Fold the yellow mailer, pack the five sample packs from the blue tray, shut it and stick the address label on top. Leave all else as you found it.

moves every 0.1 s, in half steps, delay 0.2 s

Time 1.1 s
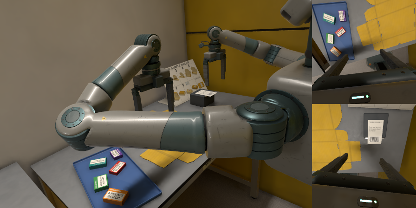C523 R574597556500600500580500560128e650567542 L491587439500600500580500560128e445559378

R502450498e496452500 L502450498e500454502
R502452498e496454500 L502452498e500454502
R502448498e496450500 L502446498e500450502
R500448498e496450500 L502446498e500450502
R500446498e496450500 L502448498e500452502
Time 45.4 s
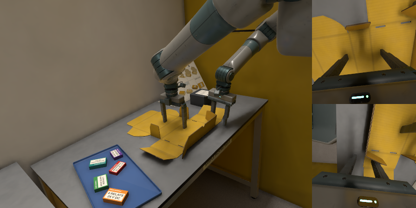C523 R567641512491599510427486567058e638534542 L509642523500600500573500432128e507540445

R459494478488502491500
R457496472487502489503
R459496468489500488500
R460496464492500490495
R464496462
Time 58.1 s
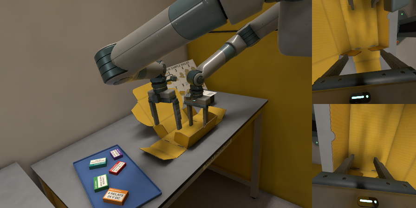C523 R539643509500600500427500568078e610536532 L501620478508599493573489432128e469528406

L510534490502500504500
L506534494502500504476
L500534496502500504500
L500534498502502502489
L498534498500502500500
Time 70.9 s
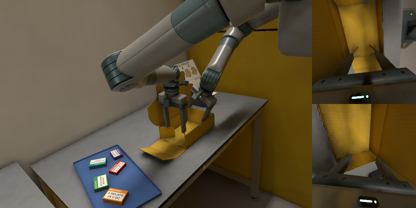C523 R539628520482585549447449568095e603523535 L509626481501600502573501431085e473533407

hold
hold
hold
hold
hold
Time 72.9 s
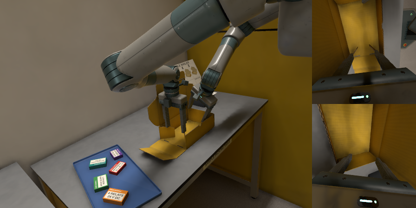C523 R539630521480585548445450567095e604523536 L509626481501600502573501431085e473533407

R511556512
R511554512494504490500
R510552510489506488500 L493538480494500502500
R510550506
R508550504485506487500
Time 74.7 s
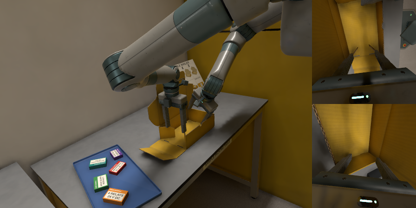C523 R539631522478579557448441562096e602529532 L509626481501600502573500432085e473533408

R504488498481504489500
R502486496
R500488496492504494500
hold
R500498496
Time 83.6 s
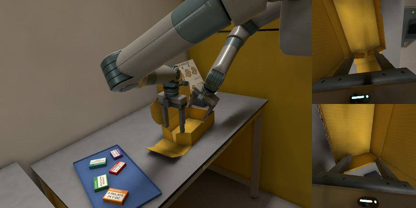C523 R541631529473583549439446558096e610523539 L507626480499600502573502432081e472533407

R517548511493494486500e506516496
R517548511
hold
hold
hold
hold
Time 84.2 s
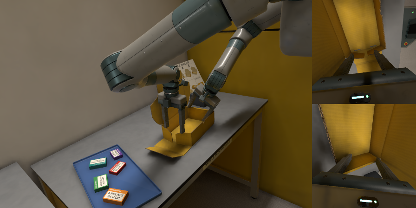C523 R541631529471582550440444557097e613527539 L507626479499600502573502432082e472533407

R508518506493500486500
R502490500491506486500 L506538490
R498470494491508486500 L506528490
R493458484490504490490 L506518490
R488464458482490499500e501466514 L506506490
R489484434474478499490e511470516 L507492486498500496503
R497512436463476488500e501468512 L507468468502498492500
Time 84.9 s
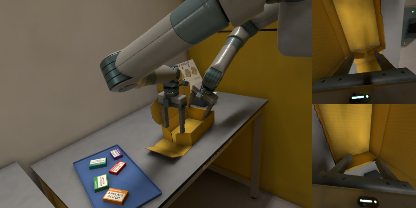C523 R540628528476585548440449561093e612524539 L507626479498600501573502432082e472533406

R506532450457480472497 L502444448508496490503
R509542468452484462500 L481442431519492483500
R509548474452486458500 L463462422527488477503
R505556482458490466500 L444490416533486473500
R503564484469492475500 L436508415535488470500
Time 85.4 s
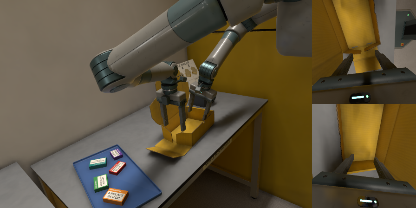C523 R540631518483596522426473562080e610517541 L507618473504600504575500433088e467530396

R506558490481496487500 L434526411535492470500
R508544494492498494503 L432538411533496473500e503474348
R508530498 L432546411533498475500e510476371
R508526498500500500495 L432546415531498479500
R508530498 L449536438523498485500
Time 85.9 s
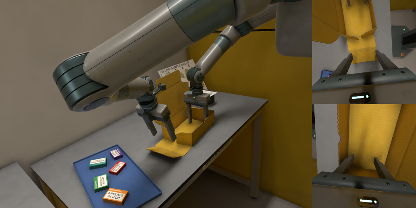C523 R540642515500600500421500561083e604522536 L494620454523593528579499439091e462525358

R508538498 L469520469
R510540496
hold
hold
hold
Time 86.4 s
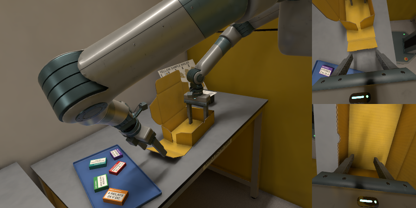C523 R540643515500600500421500561078e604523536 L484627442532585542580500439091e465523344

hold
L517498525490500510494
L532498549483498523500
L545496574477498533491
L548498586474496539500
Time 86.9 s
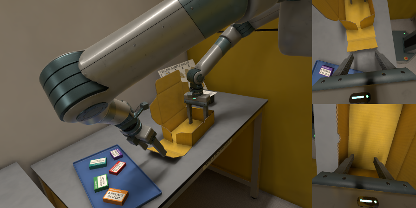C523 R540643515500600500421500561078e604523536 L485627444530587540580500439085e464523345

L550506592470496541500
L552522592468496539500
L554536586467496533500
L551540576469496525500
L547532566475496519500
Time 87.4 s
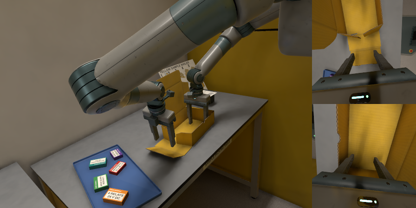C523 R540643515500600500421500561078e604523536 L496629461504598521579509440076e465531370

R508540496 L542520556483498515500
L536510548488498509500
L532504543
L528502539
L528502537
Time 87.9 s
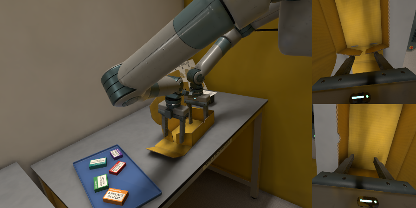C523 R540643515500600500421500561078e604523536 L505634474492600506580510440076e473540397

L526502537
L528500537e518502541
L523500533
hold
L496498498502500500500
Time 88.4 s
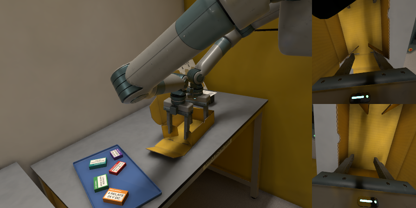C523 R540643515500600500421500561078e604523536 L511635482492600505580510440076e478542406

L470492463504500498500
L449486432508502496500
L436482415512502491500
L432476409517502485500
L430468409527504479500
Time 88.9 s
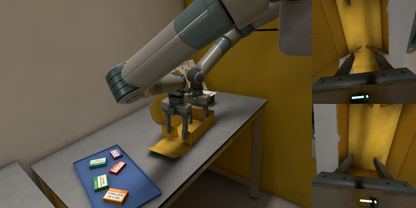C523 R540643515500600500421500561078e604523536 L507633476493599508579511440076e475541402

L432466407533504471505
L434470403536504464500
L440480403534504460511
L446492408530502461500
L450500416526500461500e511470381
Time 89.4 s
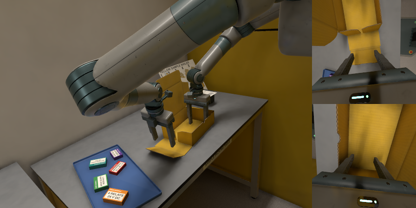C523 R540643515500600500421500561078e604523536 L493627456512595528580508440092e465531366

L463502442519500471500e516492417
hold
L494500494
hold
hold
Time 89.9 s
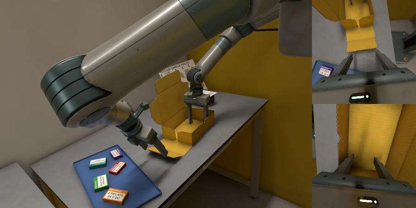C523 R540643515500600500421500561078e604523536 L485627442532585542580500440092e466525343

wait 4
L502500502
hold
hold
hold
R510540496 L502526502502498498500
L504552502506498496500
R512538497 L508574502508496496500
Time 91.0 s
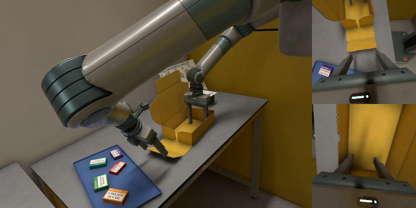C523 R540643515500600500421500561078e604523536 L485627442532585542580500440092e466525343

L510574504508496496500
L519552519
L532526537
L538500554500500502500
L543488558496500502500e492506546
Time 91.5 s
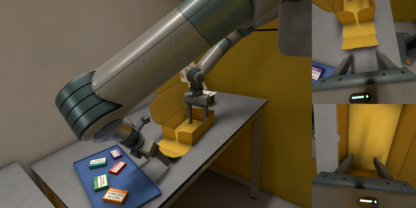C523 R540643515500600500421500561078e604523536 L487639443534582546581499441092e469533344

L540480556494500504500
L538476554492500506500
L532472547490500508500
L528470543488500509500
L528468539484496507500
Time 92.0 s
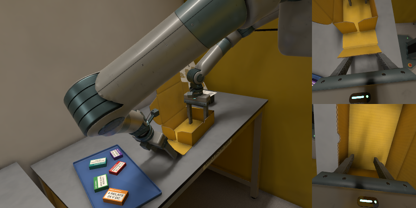C523 R540643515500600500421500561078e604523536 L495637454532584544581500441092e468535353

L530464541478490505500
L532458543474488507500
R514538497 L530454545471486513500
L532452545469486517500
L532452545469486519500
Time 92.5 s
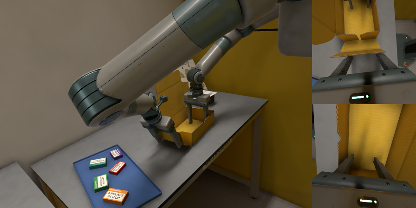C523 R540643515500600500421500561078e604523536 L501630462526590534583497444092e467535363

L530458541471478515500
L530464535471470513500
L531474531472464509500
L531480529474460507500
L529492523478458503500
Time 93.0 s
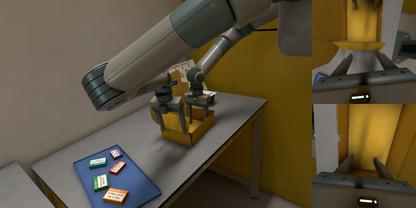C523 R540643515500600500421500561078e604523536 L507621470512598517590496457092e467535383

L529504521482456499500e523514559
L531518523484454497500e528520553
L531530527484458497500
L521532527488470503500
L507528522494486510500
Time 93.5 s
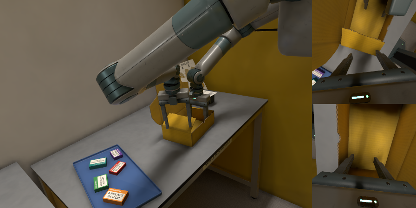C523 R540643515500600500421500561078e604523536 L513620475507600504599494487092e472538397

L497522516499494522500
L492520510499498530500
L490516508500498536500
L490512506502500536500
L490508504502502536500
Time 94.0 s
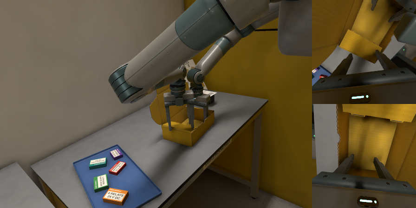C523 R540643515500600500421500561078e604523536 L515625479498600499600502500092e478542406

L488504505499502534504
L488500505497504532500
L488498507497504528500
L486496509497506526500
L484496509495508524500
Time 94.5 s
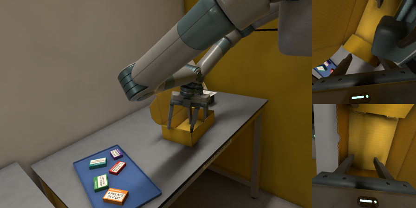C523 R540643515500600500421500561078e604523536 L513626480473596499596527500096e483544413

L484502511493516522500
L483506515493524520503
L481510517493530518500
L483512517493534518495
L482514511493532516500
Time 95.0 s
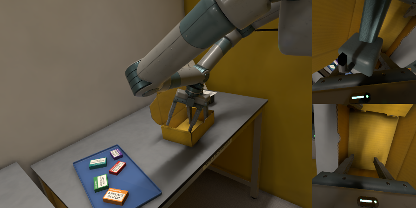C523 R540643515500600500421500561078e604523536 L511625482458591500590542490100e486543420

R514538497 L482514505493528514500e501490516
L486514499492524510500
L490512494492522508500
L492510492492518506500
L489508488492516506500
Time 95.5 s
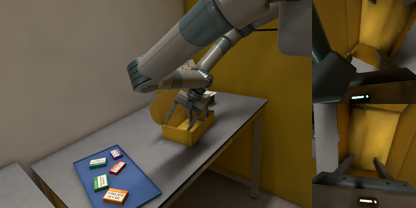C523 R540643515500600500421500561078e604523536 L509627485450586506582550470095e487541424

hold
hold
hold
hold
hold
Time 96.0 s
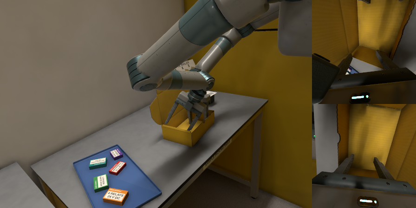C523 R540643515500600500421500561078e604523536 L508628485448585509577551462095e487540424

hold
hold
hold
hold
hold
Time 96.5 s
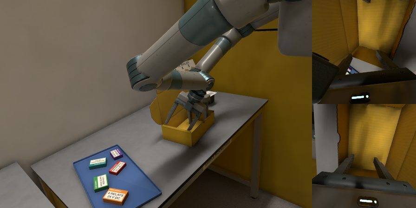C523 R540643515500600500421500561078e604523536 L508628485448585509577551462095e486540424

hold
hold
hold
hold
hold
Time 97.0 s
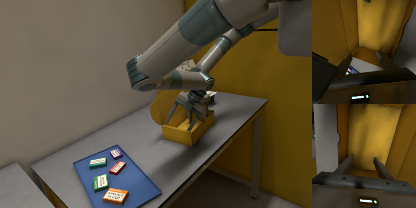C523 R540643515500600500421500561078e604523536 L508628485448585508577551462095e486540424

hold
hold
hold
hold
L492504490496506500500
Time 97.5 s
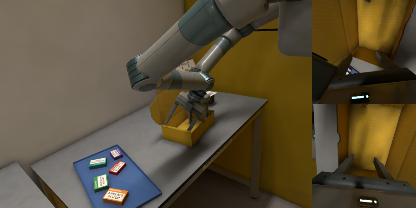C523 R540643515500600500421500561078e604523536 L508628484448585508577551461095e486540424

L490506490494508498500
L487506487
L487506485494506500500
L485506483496506502500
L485508481
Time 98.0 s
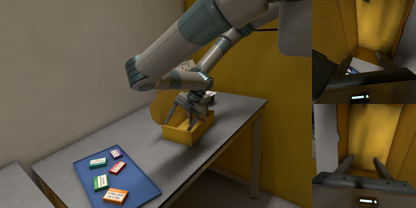C523 R540643515500600500421500561078e604523536 L508628485449586509577550459095e485540423

L485514481
L485522481
L487528483492504504500
L487532483
L487536481492506502500
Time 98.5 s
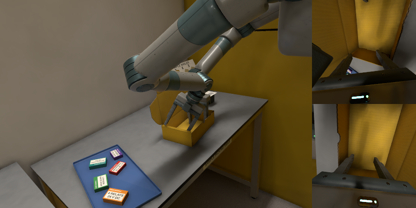C523 R540643515500600500421500561078e604523536 L507629484450586511576550458095e484540421

L487542481
L489544478492504496500
L489546476492506496500
L489544476
L489544476488508493500
